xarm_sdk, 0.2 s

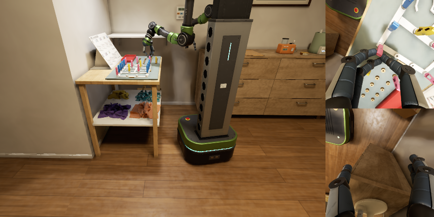R 618 0 867, 2 -6 -100, 94 35 0, 126, tips 0 -75 146, 12 74 147, -12 74 147. L 315 488 861, -9 -7 -99, -27 96 -4, 0, tips 0 9 145, 12 -14 146, -12 -1 145. Base. Camera -1268 636 1188, 87 -15 -48, -17 -99 0
right.set_servo_cartesian([618.1, 0.2, 867.3, -179.9, 3.8, 110.4])
right.set_gripper_position(850)
right.move_thumb(0.0, -74.9, 145.6)
right.move_index(11.5, 73.6, 146.7)
right.move_middle(-11.5, 73.6, 146.7)
left.set_servo_cartesian([314.9, 488.4, 861.0, -177.7, -6.0, -164.5])
left.set_gripper_position(0)
left.move_thumb(0.0, 9.0, 144.6)
left.move_index(11.5, -14.2, 146.1)
left.move_middle(-11.5, -0.9, 144.9)
base.move(0.0, 0.0, 0.0)

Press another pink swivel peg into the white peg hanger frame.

right.set_servo_cartesian([617.8, 0.3, 867.5, -179.9, 3.8, 110.4])
left.set_servo_cartesian([314.4, 488.1, 859.7, -177.7, -6.1, -164.8])
left.move_thumb(0.0, 5.5, 143.7)
left.move_index(11.5, -7.3, 144.2)
left.move_middle(-11.5, -0.6, 144.1)
base.move(-0.1, 0.0, 0.0)
